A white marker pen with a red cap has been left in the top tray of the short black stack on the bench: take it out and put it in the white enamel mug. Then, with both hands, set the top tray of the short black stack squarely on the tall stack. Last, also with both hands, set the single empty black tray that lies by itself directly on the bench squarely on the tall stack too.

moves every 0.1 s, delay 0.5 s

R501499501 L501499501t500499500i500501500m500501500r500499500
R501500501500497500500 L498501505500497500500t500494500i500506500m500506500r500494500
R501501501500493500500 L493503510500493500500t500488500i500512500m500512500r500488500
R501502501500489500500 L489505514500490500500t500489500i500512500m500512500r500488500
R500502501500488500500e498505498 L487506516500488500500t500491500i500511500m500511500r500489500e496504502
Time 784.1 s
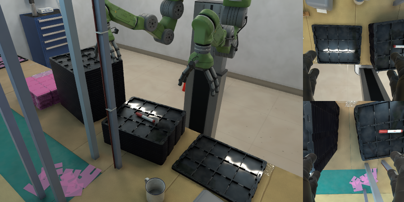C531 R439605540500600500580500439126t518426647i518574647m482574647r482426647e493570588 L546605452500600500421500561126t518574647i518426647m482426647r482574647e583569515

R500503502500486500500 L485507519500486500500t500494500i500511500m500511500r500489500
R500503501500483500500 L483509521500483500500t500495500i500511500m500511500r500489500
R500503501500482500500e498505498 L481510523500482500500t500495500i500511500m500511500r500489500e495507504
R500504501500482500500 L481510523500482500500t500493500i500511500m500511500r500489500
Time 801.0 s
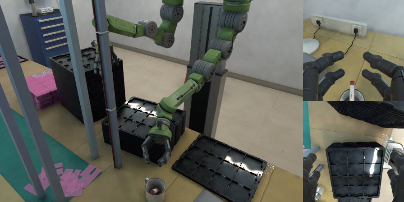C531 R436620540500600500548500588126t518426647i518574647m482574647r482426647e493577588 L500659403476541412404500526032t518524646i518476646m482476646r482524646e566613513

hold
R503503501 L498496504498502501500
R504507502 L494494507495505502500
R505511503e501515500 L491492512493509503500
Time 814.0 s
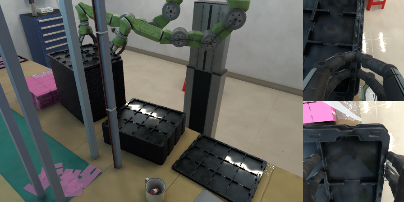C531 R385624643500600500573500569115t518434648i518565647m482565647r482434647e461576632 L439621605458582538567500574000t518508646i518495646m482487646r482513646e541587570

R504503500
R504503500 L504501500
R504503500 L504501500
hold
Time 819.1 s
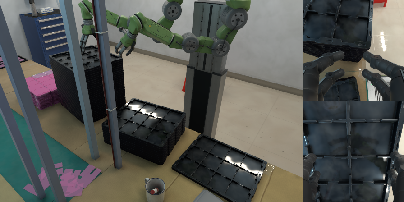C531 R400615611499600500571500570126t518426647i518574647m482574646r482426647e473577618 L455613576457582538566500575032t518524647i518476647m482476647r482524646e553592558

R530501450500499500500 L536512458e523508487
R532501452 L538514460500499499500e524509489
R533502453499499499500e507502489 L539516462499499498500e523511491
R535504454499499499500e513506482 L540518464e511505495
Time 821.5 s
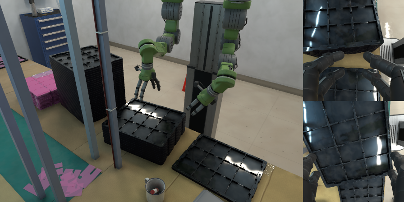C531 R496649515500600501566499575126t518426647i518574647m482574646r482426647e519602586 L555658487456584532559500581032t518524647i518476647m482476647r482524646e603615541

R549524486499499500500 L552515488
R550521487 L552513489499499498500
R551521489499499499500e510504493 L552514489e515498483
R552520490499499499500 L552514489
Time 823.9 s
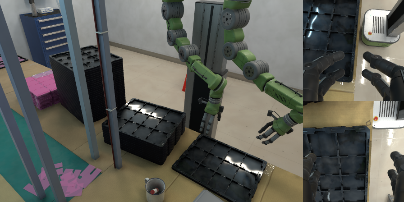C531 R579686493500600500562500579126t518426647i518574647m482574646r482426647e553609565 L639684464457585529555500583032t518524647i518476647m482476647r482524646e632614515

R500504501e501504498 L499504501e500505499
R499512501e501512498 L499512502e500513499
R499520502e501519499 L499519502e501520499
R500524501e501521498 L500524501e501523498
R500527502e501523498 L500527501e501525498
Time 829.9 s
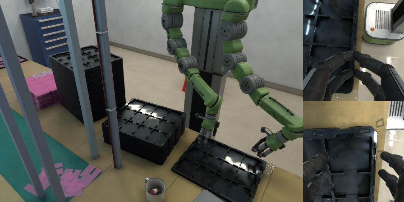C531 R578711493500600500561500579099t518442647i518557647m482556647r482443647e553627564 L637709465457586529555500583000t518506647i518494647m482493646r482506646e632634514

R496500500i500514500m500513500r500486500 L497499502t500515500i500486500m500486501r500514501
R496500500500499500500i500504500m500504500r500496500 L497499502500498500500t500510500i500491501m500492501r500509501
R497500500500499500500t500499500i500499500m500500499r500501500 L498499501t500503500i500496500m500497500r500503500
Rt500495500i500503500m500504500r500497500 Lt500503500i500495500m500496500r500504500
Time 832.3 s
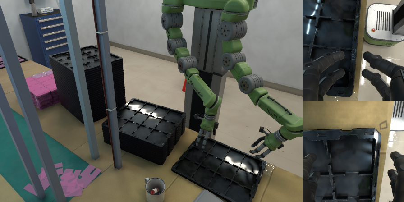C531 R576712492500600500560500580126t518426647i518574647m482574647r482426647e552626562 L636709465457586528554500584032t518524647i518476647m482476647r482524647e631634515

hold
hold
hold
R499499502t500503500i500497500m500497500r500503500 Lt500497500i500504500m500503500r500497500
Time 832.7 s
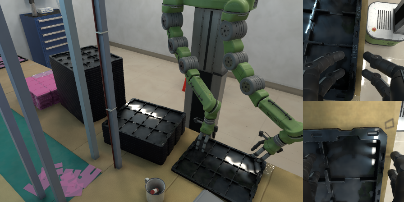C531 R577718492500600501560500580126t518426647i518574647m482574647r482426647e553625559 L636716464456585528554500584032t518524647i518476647m482476647r482524647e632635513

Rt500509500i500492500m500492500r500508500 Lt500495500i500506500m500505500r500494500
Rt500512500i500489500m500488500r500511500 Lm500505500
Rt500510499i500490499m500489499r500511499 Lt500495500i500506500m500505500r500494500
Rt500505502i500493503m500492503r500507503 Lt500495500i500506500m500505500r500494500
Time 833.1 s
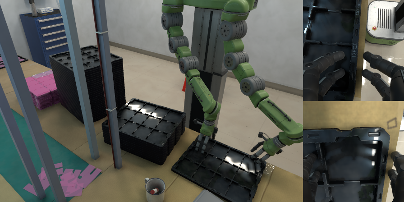C531 R577720492500600500560500580126t518426647i518574647m482574647r482426647e554624558 L636717465457586528554500584032t518524647i518476647m482476647r482524647e632635513

Rt500517505i500472505m500471505r500528505 Lt500495500i500506500m500505500r500494500
Rt500531504i500451502m500450502r500549502 Lt500495500i500506500m500505500r500494500
Rt500536502i500445498m500444498r500555498 Lt500495500i500506500m500505500r500494500
Ri500446498m500446498 Lt500495500i500506499m500505500r500499499
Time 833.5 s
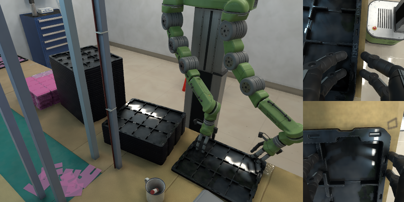C531 R576720492500600500560500580118t518433646i518567647m482567646r482433646e553625559 L636717464457586528554500584022t518519646i518481647m482480647r482519647e632636513

Lt500495500i500506499m500501500r500500499
Rm500446498 Lt500495500i500505500
Lt500495500i500504500
Lt500497498i500505497m500507497r500492497
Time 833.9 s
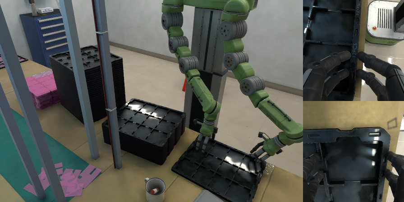C531 R577720492500600500560500580115t518434648i518565648m482565647r482434647e554625559 L636717465457586528554500584009t518513646i518488647m482485647r482513647e632636513

Lt500495497i500509495m500511496r500489496
Lt500499498i500504497m500507498r500494498
L500499501m500506498
hold
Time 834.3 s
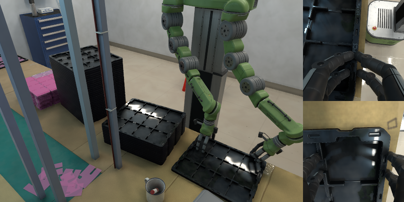C531 R577720492500600500560500580115t518434648i518565648m482565647r482435648e554625559 L636717464457586528554500584000t518507647i518493647m482486647r482514647e632636513

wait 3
R500497502 L500497501
R500490502e500491499 L500490501e501491499
R499482502e500481499 L500482502e501482499
R499474501e500476500 L500474502r500494498e501476499
R499471502e500477502 L499471502e500476499
R499470502e500477502 L499471502e501475499
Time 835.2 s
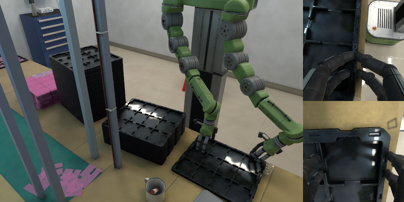C531 R577720492500600500560500580115t518434648i518565648m482565647r482435648e554625559 L636717464457586528554500584000t518508646i518494646m482487646r482513647e633635513

R499475502499500500500e501475500 L499475502e501475498
R500482502e502474496 L500481501e502476496
R500490501e502481496 L500490501e502484496
Re501493498 Le502493497
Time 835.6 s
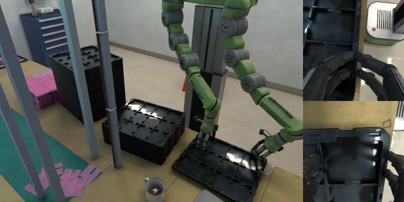C531 R577714492500600501560499580115t518434648i518565648m482565647r482435648e553619559 L636711464457586528554500584000t518508646i518494646m482487646r482513647e632630513

hold
hold
hold
R497490500 L497490498
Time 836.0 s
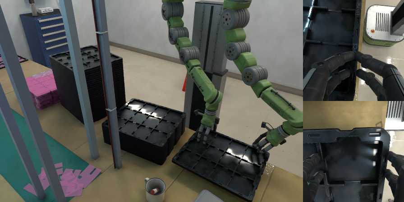C531 R576703492500600500560500580115t518434648i518565648m482565647r482435648e553609559 L636701465457586528554500584000t518508646i518494646m482487646r482513647e632620513

R494481497499501500500 L493481493500501500500
R491469492499503500500 L488469486500503500500
R487460490499503500500 L483460482500504500500
R482453489499504500500 L478453480500504500500
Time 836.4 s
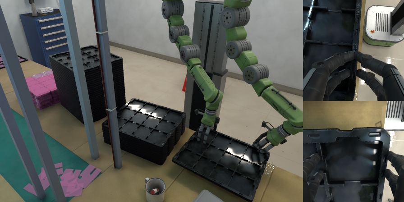C531 R577703492500600500560500580115t518434648i518565648m482565647r482435648e553607558 L636700464457586528554500584000t518508646i518494646m482487646r482513647e633618513

R476454493500504500500e494495499 L471452484500504500500e488479489
R466461503500504500500 L461459495500504500500
R456472516500504500500 L452471509500504501500
R450485528 L446484522501503501500
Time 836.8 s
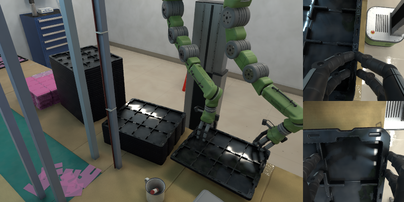C531 R574696490500600500561500579115t518434648i518565648m482565647r482435648e552607560 L633693461457586529556500583000t518508646i518494646m482487646r482513647e631615511

R449493533500502500500 L446492529501502501500
R448498535500502500500 L446497531501502501500
R449499534500502501500 L447498531501502501500
R449499533 L447499530501502501500e481508528
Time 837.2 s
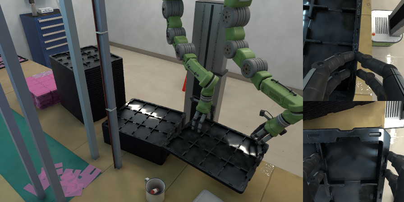C531 R564677486500600499566500575115t518434648i518565648m482565647r482435648e546606562 L621675454460586530560500580000t518508646i518494646m482487646r482513647e625607509

R449499533500501501500 L447499530501502501500
R449500533500502500500 L446499530500502501500
R448499534 L446498531
R449495534500501501500 L447495532500501501500
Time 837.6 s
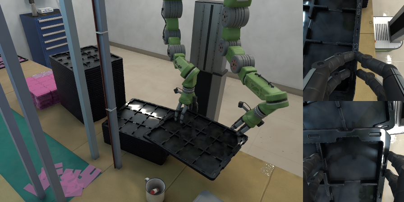C531 R543673499501600499569500573115t518434648i518565648m482565647r482435648e536612577 L599671465461586532563500577000t518508646i518494646m482487646r482513647e615608521

R449491533 L448491533500501502500
R451484532498500502500 L451485533499500503500
R453478530497499503500 L454479533497499503500e498502524
R457470528496498504500 L459471533496497504500e502506525
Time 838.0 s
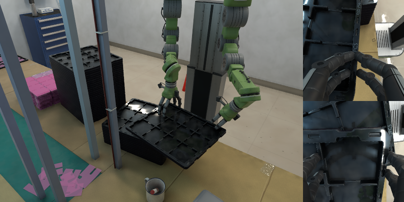C531 R521673513500600499571500571115t518434648i518565648m482565647r482435648e529616590 L576670477462586533566500575000t518508646i518494646m482487646r482513647e607610533

R460463525495496505500 L464465533496496505500e504510524
R464457522494495506500 L469460532495496506500e506510522
R467454520494495505500e496493505 L472457531495496506500e507503520
R467451518494495505500e493496501 L473455530495495507500e507502515
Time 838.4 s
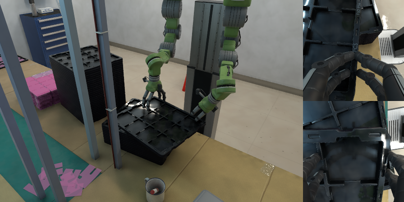C531 R499669527500600498571502570115t518434648i518565648m482565647r482435648e525615601 L554667490461586533566502575000t518508646i518494646m482487646r482513647e604610543

R468451517494495506500 L474456529495495507500e506502511
R467452517494495506500 L473457530495495506500e504500507
R466454519494495505500 L471457530496496506500e499501501
R464458523495496504500e494490500 L467462532496497506500e493501497
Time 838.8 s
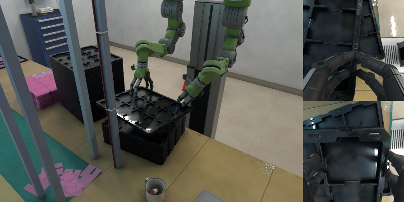C531 R482654537493599490567512573115t518434648i518565648m482565647r482435648e524611608 L538653503455586524562511577000t518508646i518494646m482487646r482513647e605614553

R461463526496497503500e491496499 L464466533497498505500e488498495
R458469530498498502500e471498493 L460472535499499504500e483494494
R457476534499499501500e470495496 L457477536e476494493
R456484536500501500500e472491502 L455484536
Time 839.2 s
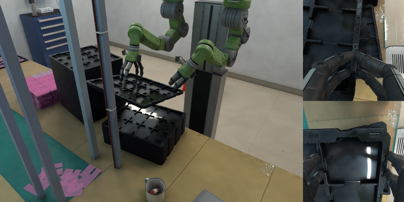C531 R467634545487597481560523576115t518434648i518565648m482565647r482435648e521607609 L526634515446583513555523580000t518508646i518494646m482487646r482513647e608614559

R456490539 L455489537501502501500
R457496541501502499500 L455495537503503501500
R459498543502503499500 L456496537504504500500
R460500544503504498500 L456497537504504499500
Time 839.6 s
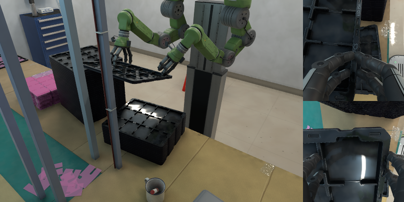C531 R451618556483595475555530577115t518434648i518565648m482565647r482435648e513603608 L511620529440580507550530581000t518508646i518494646m482487646r482513647e603613557

R461501543504504497500 L457498537504504499500e460492503
R461501544504504497500e482492505 L458498537505504499500e461490505
R462501545504504497500 L458498538506504498500
R463501546505504496500 L459497539506504498500
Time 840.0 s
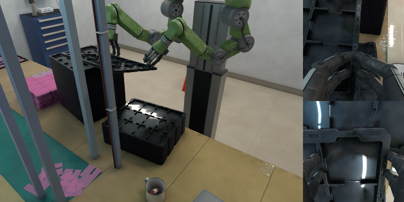C531 R431614572484596476557529577115t518434648i518565648m482565647r482435648e501598610 L491615544441580510552529581000t518508646i518494646m482487646r482513647e590609555

R465502547505504495500 L461498539506504497500
R467502547506505495500 L461498539507505497500
R468502547506505496500 L462498538507505497500
R470502544506505496500 L465498536507504497500
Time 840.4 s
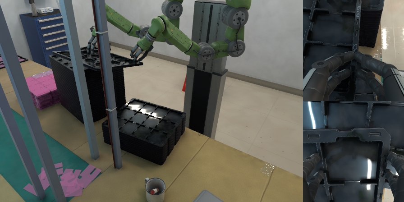C531 R414614591486597482562522575115t518434648i518565648m482565647r482435648e489591614 L472614561444581518557522579000t518508646i518494646m482487646r482513647e573604557

R474502538505504496500e470476513 L469498531506503497500e481487505
R481500528503503498500t500535502m500445498e484486507 L477499523504503498500e473481506
R489499517502502499500e485489506 L486499514503502498500e486489503
R497499507e491495503 L495498506e490490502
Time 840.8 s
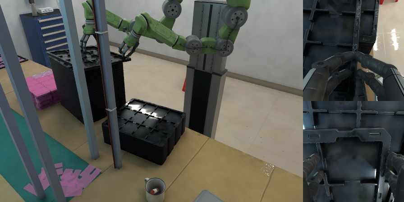C531 R398616612494599491568511573115t518434648i518565648m482565647r482435648e474582620 L454614578451582528563511577000t518508646i518494646m482488646r482513647e556594561

L501499501
hold
R503499499
R502500501 L502500502
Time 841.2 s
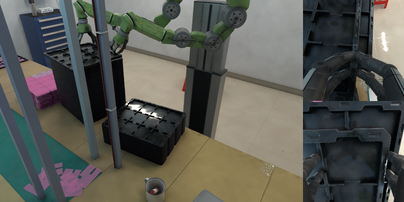C531 R386617629500600498572501569115t518434648i518565648m482565647r482435648e462573625 L440614592457582537567502574000t518508646i518494646m482487646r482513647e542585564

R502502510 L502503510
R504505519 L503505520
R505506527 L504507527
R506508529 L505508529500501500500
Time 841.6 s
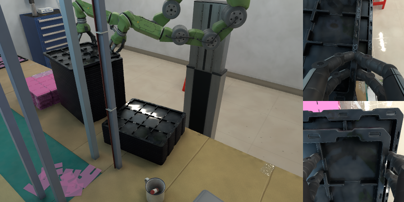C531 R385617631500600500573500569115t518434648i518565648m482565647r482435648e460572626 L439614593458582539568500573000t518508646i518494646m482487646r482513647e540582565

R506509522500501500500 L505509522
R504510511 L504510512
R503509503 L502510503
R503506499 L502508500
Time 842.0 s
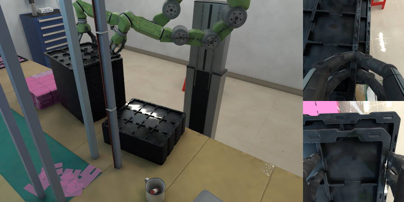C531 R385618635500600500573500569115t518434648i518565648m482565647r482435648e460572628 L439615597458582539568500573000t518508646i518494646m482487646r482513647e541583567

R504503499 L503504499
R505501500 L504500500
R505500500 L505499501
R505500500 L505499501
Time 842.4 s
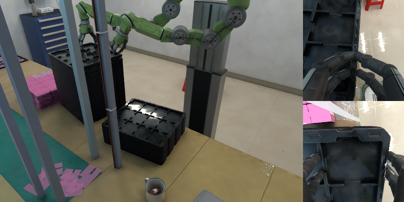C531 R386623644501600500573500568115t518434648i518565648m482565647r482435648e461575632 L440619606459582539569500573000t518508646i518494646m482487646r482513647e541585571

hold
hold
R503500499
hold
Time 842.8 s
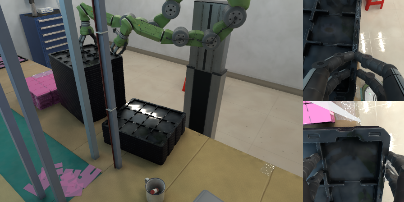C531 R386624644500600500573501568115t518434648i518565648m482565647r482435648e462577632 L440622606458582539569500573000t518508646i518494646m482487646r482513647e542586571

hold
hold
L503499500
L504499499
Lm500506498
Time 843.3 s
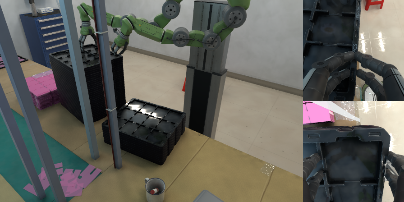C531 R387624644500600500573501568115t518434648i518565648m482565647r482435648e463578632 L441622606459582539569500573000t518508646i518494646m482487646r482513647e543587571

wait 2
R502499500
R501499500t500526503i500459502m500458502r500541502 L502499500i500503499r500495498
Rt500509502i500486503m500486503r500514503 Lt500502500i500498500m500502499r500499499
Rt500499500i500501500m500501500r500499500 L502499500t500510501i500489501m500495500r500506500
Rt500499500i500501500m500501500r500499500 Lt500515501i500483501m500490500r500511500
Rt500498500i500501500m500501500r500498500 Lt500513501i500484501m500490500r500511500
Ri500501501m500501501r500498501
